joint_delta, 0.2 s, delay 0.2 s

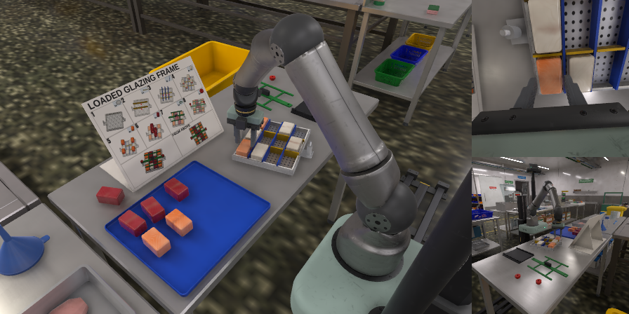R joints -4 36 -28 103 23 46 38, 531 -155 61, 0 0 -100, -96 -29 0, 45. Torso joints 521. Base. Camera -8 547 749, 48 -58 -65, -78 -63 -1

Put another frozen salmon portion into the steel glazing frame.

R455455492516471523525500
